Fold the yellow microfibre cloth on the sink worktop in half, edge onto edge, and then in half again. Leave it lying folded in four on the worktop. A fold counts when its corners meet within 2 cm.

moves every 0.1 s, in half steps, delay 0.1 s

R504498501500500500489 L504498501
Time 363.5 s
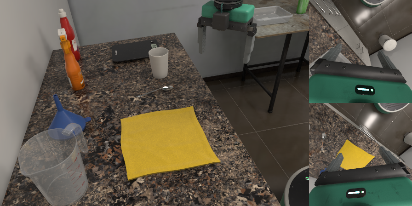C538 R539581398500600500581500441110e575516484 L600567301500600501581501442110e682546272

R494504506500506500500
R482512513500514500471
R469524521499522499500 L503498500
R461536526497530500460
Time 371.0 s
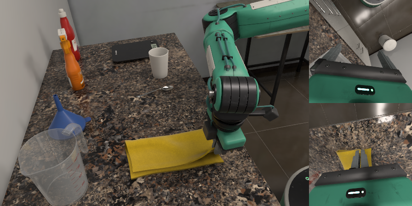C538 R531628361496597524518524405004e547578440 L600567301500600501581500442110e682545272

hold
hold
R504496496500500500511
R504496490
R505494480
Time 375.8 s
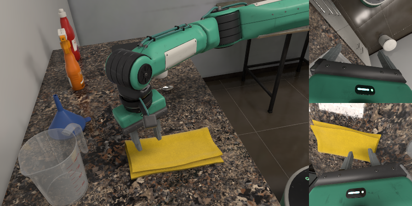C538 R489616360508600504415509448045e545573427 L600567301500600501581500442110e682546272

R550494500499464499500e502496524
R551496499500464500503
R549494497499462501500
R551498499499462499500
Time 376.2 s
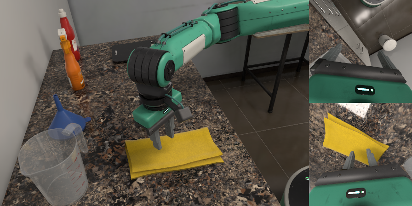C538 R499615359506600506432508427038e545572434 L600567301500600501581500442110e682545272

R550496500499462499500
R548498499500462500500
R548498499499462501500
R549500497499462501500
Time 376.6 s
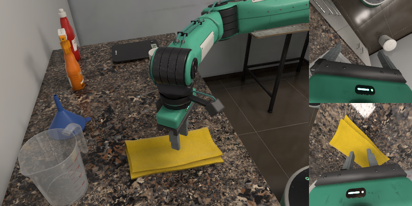C538 R508615359504600506455507411038e546572439 L600567301500600501581500442110e682545272

R550500500499462499503
R550502500499464499500
R548502499500464500495
R548502499499462501500
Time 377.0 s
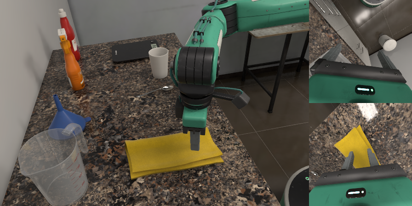C538 R518616359502600506481506402040e547572443 L600567301500600501581500442110e682545272

R548502499499462501500
R548502499500464500500
R540502499500470500500
R528502499499478499500
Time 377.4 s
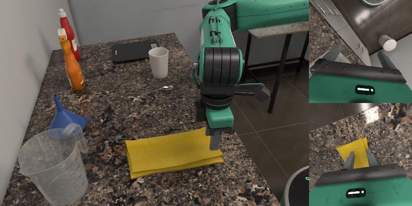C538 R527617359499600506508506400036e547572446 L600567301500600501581500442110e682545272

R517500500499488499500
hold
hold
hold
hold
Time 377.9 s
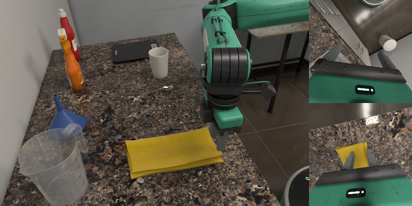C538 R530618359500600505515505401036e548572447 L600567301500600501581500442110e682545272

R504518501
R504538501
R503546503e501508501
R501538501e500504497
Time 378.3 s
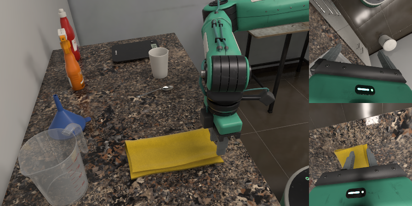C538 R530623359500600505515505401036e548574447 L600567301500600501581500442110e682545272

R503528503
R504520501500500500490
R503510506
R502502510499500501484
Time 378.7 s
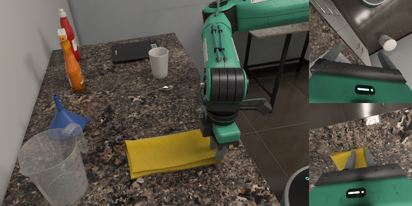C538 R530629359500600505515505401026e548574447 L600567301500600501581500442110e682546272

R500498514
R500498514500500500494
R502498513500500500494
R500496511
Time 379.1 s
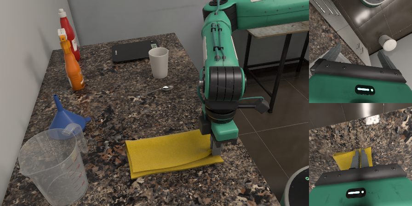C538 R530630362500600505515505401005e549574450 L600567301500600501581500442110e682546272

R502496507
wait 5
R501498501
hold
hold
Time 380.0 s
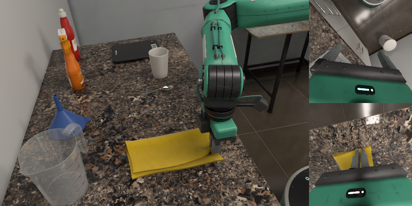C538 R529629363499600505515505401006e549573451 L600567301500600501581500442110e682546272

R503498500
hold
R503496500
R501486499503500500500
R500472497504500501500
R498460490504500501500
R501460484507500501500
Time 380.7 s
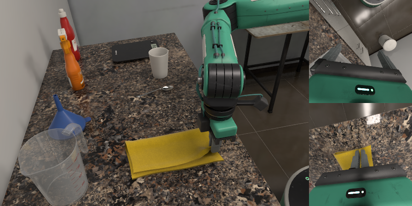C538 R529628363499600506515506401006e549573450 L600567301500600501581500442110e682546272

R508488480510500501500
R512518478509500503500
R512530487507500501500
R508524497
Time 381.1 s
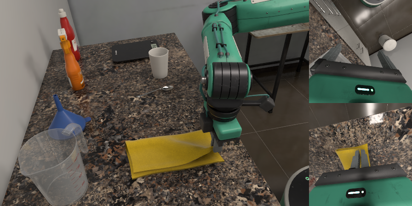C538 R530625358498599512515512402006e547575444 L600567301500600501581500442110e682546272

R506512500
R504502501
hold
hold
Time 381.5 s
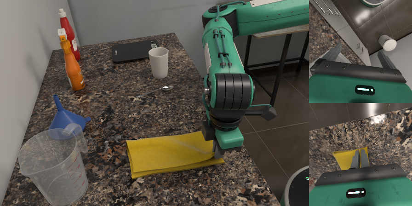C538 R531628358498599514515514402006e547576442 L600567301500600501581500442110e682546272

R503496494500500500510
R503494489
R505492480
R506490473501500501507
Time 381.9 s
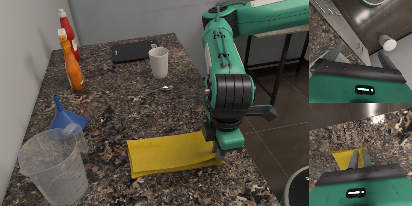C538 R531628357498599514515514402016e547576441 L600567301500600501581500442110e682546272

R508480469
R506468473499502501500
R497462486499512501500
R484466499500524500504
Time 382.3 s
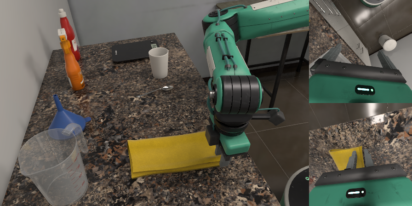C538 R531624351498599514514514402023e546577435 L600567301500600501581500442110e682546272

R472472506500532500500
R462476508499536501503
R455480510499538501500
R455484510499538501503
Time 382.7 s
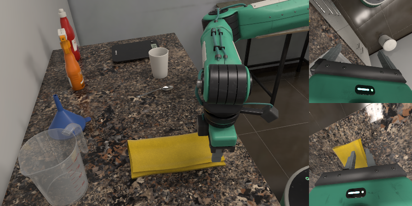C538 R527619351500599514497514401030e546576434 L600567301500600501581500442110e682546272

R455488510499538501500e497492489
R455490510499538501500e497492489
R454490511499538501500e497494486
R454492511501538501505
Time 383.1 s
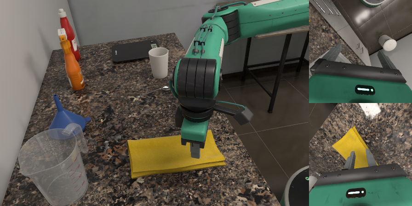C538 R515616353504599512466513407033e545574433 L600567301500600501581500442110e682545272

R452492510501538501500
R454492508499538501503
R455492510497538503500
R454494511499538501500
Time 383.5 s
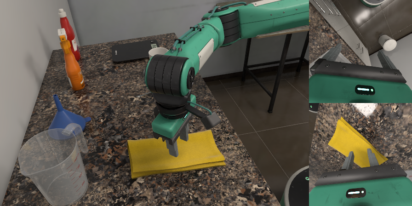C538 R505615355507599511442513420040e545574430 L600567301500600501581500442110e682545272

R454496511500538503500
R455498510500538503500
R455498510500538503500
R454498511499538501505
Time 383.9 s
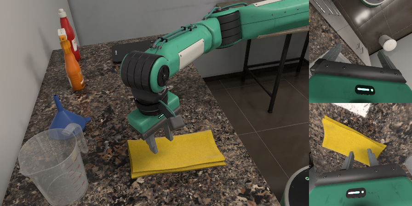C538 R494615357509599508422512439041e545573427 L600567301500600501581500442110e682545272

R452498510499538501500
R454502511499538501497
R455504510500538503500
R458506509500536503500
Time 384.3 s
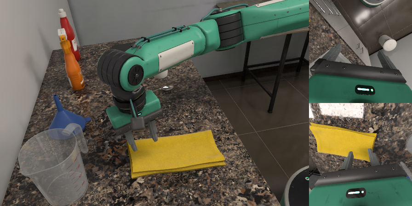C538 R484615359511599504408512463042e545572421 L600567301500600501581500442110e682545272

R468508508500530503500
R479508505500522503500
R492504503499512501500
hold
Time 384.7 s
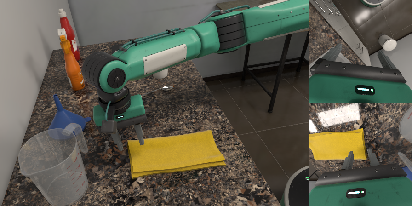C538 R476618360511599502402511484043e545572416 L600567301500600501581500442110e682545272

hold
hold
hold
hold
R503520503500504500500
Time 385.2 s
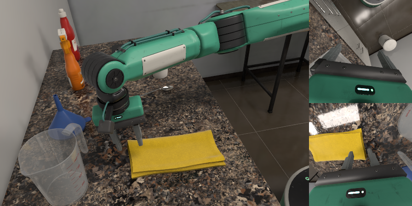C538 R476618360510599501402511486043e545572416 L600567301500600501581500442110e682545272

R504542504500506500500
R504552504500506500500e503516491
R504546504500506500500
R503532503
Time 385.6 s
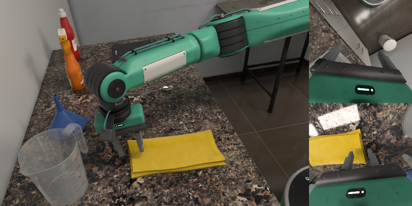C538 R476625361511599501401511489043e545574416 L600567301500600501581500442110e682545272

R506520500500500500488
R511510500
R517502502501500501477
R518500504
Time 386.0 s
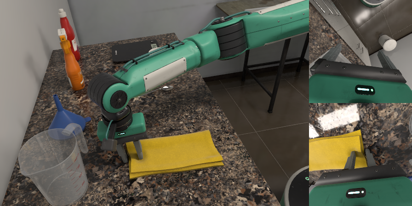C538 R476631361511599501401511491030e546576416 L600567301500600501581500442110e682545272

R518502504499500501492
R520502502500500500493
R518502504
R513502501500500500495
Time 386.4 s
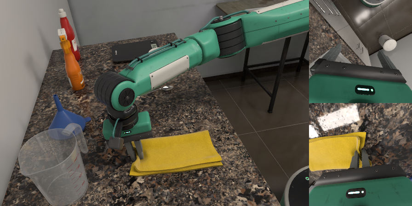C538 R479630361510599501401510491009e546577421 L600567301500600501581500442110e682546272

R507502501500500500495
hold
R504504501
hold
hold
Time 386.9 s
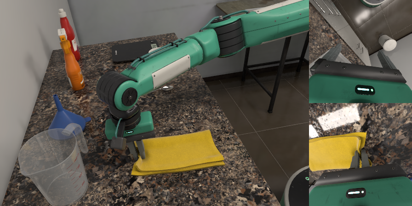C538 R480630361510599501401510491007e546578422 L600567301500600501581500442110e682546272

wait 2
R507480501500500506500
R511454503499500510500
R523428505498500517500
R537412505498500520500
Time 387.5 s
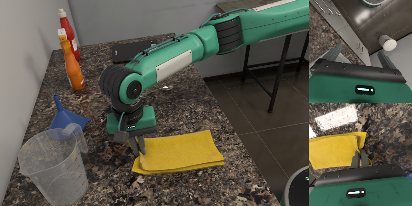C538 R481625362506600501401506491006e545577425 L600567301500600501581500442110e682546272

R554414504499500521500e503472564
R565424504499500521500
R578442505496500521500
R588460506496500521500
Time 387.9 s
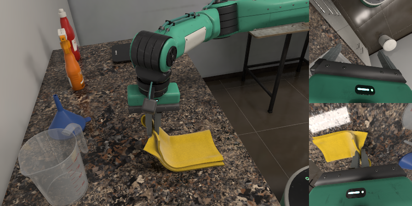C538 R493609363489599499401489491006e546571440 L600567301500600501581500442110e682546272

R594482509498500523500
R592500508499500521500
R582516507499500518500
R565524504498500514500
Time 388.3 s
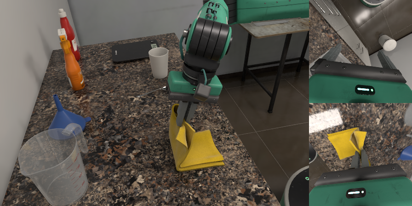C538 R509606364475597498404475491006e549569453 L600567301500600501581500442110e682546272

R538518503497500509500
R514506502
hold
hold
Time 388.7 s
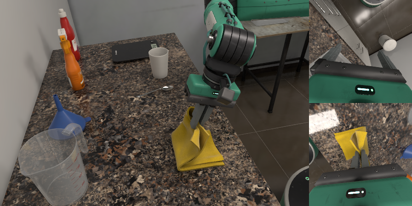C538 R517610365468595497406468492006e551568458 L600567301500600501581500442110e682546272

hold
R520522502500500508500
R534544505499500516500
R533548506499500516500e509528511
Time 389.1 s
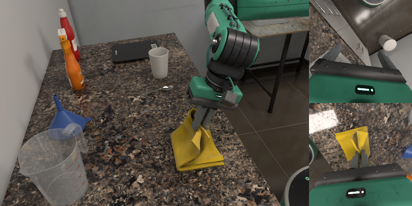C538 R519613365465594497407465491006e551568458 L600567301500600501581500442110e682546272

R523538505499500513500e511556503
R517536502499500510500e516574501
R513534504499500510500e517566502
R511532505499500510500e516552501
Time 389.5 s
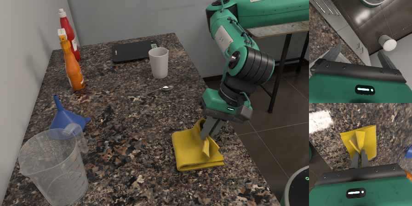C538 R523622366458590496410457492006e553577460 L600567301500600501581500442110e682546272

R510526504500500508500e513544498
R507514501e507528496
R503502500500500503500e503514494
Re500504497
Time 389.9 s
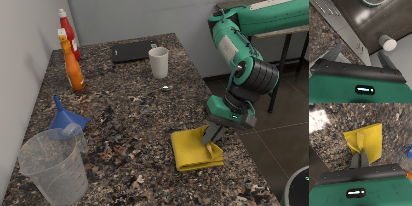C538 R525627366454589496412454492006e556586461 L600567301500600501581500442110e682546272

hold
R504496501500500500509
R510496501
R516494501e504516496
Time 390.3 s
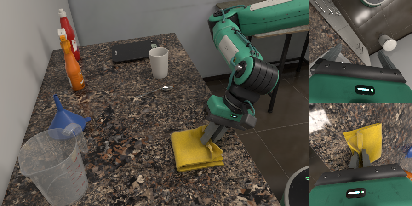C538 R525627366454588496412453492015e556586461 L600567301500600501581500442110e682546272

R526492502e510530496
R531488502500500500507e510534493
R533478503e507526493
R527468504500502497494e503518491
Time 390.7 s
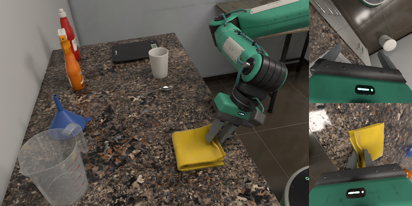C538 R530625367454588496412453492022e557590461 L600567301500600501581500442110e682546272

R516462504501502487500
R503460508502500474493
R492464520505500466500
R489478529503500462500
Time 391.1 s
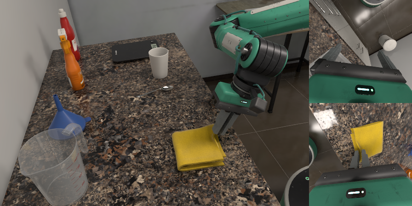C538 R532617368465594497407465492008e557591460 L600567301500600501581500442110e682546272

R492506526503500462500
R495530520502500463500
R499538510503500467500
R500538503502500474503
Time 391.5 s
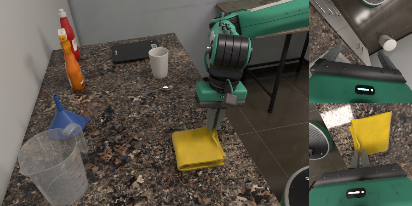C538 R529620373492600499401491491008e557589460 L600567301500600501581500442110e682546272

R503540500501500487503
R503538503500500497496
R503520503
hold
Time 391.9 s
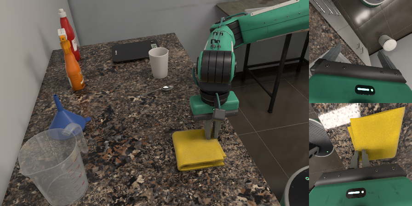C538 R529628373500600500400500491005e558593459 L600567301500600501581500442110e682546272

R503500500500500500497
R503500500
R503500500500500500507
hold
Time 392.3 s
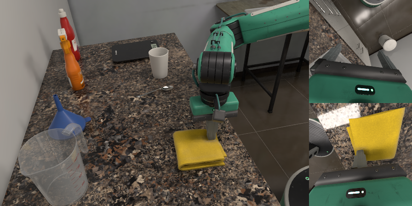C538 R529628373500600500400500491000e558593460 L600567301500600501581500442110e682546272

hold
hold
R503468500
R506434497500500500540e484472490
R510408490501500501540e474448486
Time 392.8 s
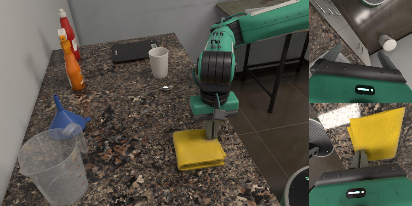C538 R529626373500600500400500491004e558592459 L600567301500600501581500442110e682546272

R515396484501500501540e470436479
R522392477500500500540e471440472
R525400471500500500540e474452464
R525420471500500500526e478464459
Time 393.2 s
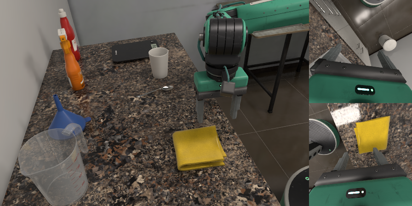C538 R532606370500600500400500491084e552580456 L600567301500600501581500442110e682546272

R521444475e484476465
R515470487
hold
hold
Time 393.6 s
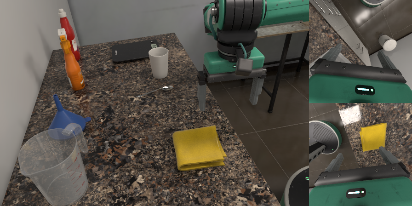C538 R536594365500600501400500491110e549574450 L600567301500600501581500442110e682546272

hold
R501504496500488500492e499494499
R500508492500476500482e497486497
R498512490500466500500e497484500
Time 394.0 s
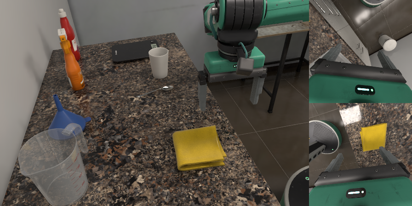C538 R536595365500600500401500488105e549574450 L600567301500600501581500442110e682546272

R498514490501462499491e496488493
R498516490501462499500
R498516490501462499490
R498516490500462500500
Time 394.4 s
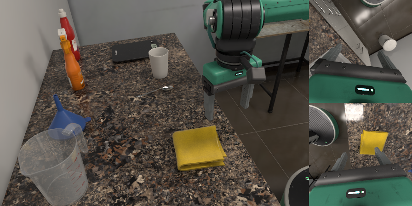C538 R535598362501600501407501463083e548571449 L600567301500600501581500442110e682546272

R498514490500462500490
R498514490500462500500
R498514490501464499490
R498514490501464499500
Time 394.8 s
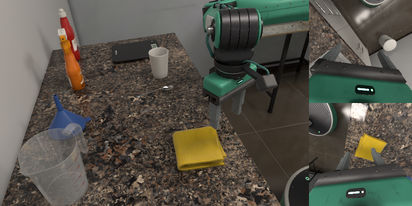C538 R534601360501600502419502441063e548573447 L600567301500600501581500442110e682546272

R498516490501462499490
R498516490500462500500
R497514492500462500493
R497514492500462500500
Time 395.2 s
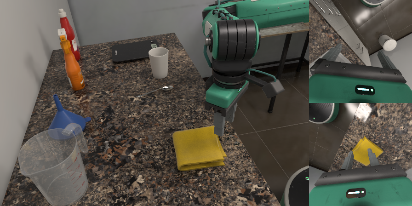C538 R533605358501600503441503420043e548574445 L600567301500600501581500442110e682546272

R498514490501462499500
R498516490501462499500
R498516490500462500500
R498514490501462501500
